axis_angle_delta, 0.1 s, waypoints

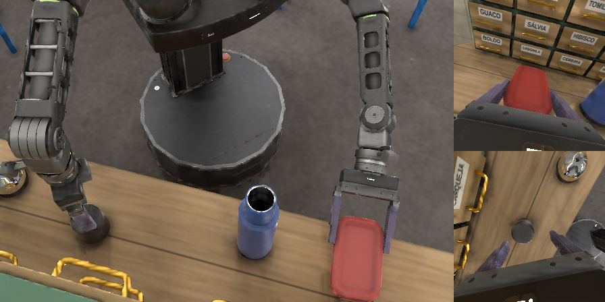R 511 -556 111, 0 1 -100, -99 15 0, 100. L 853 -102 63, 70 -62 -36, -66 -75 0, 97. Camera 984 -482 1024, -41 23 -88, 49 87 -1

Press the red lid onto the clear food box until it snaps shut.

right position: 0.0 -0.1 0.0; rotation: -0.07 0.55 -0.83 0.6
left position: -0.1 -0.1 -0.4; rotation: 0.98 0.12 0.14 0.5; gripper: 9.0
